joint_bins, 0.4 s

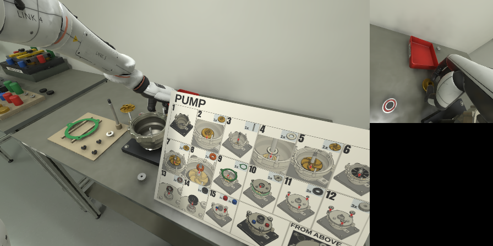R joints -9 27 98 -62 55 81, 702 -8 873, 0 0 -100, 57 -82 0, 5, tips 24 47 155, 25 84 156, 9 63 91, -14 60 82, -30 58 74. Torso joints 455. Camera 136 -216 1321, 76 17 -63, 18 -98 -5

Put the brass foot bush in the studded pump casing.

128 126 128 129 130 125 0 128 128 128 128 128 128 128 129 127 128 128 127 128 129 127 128
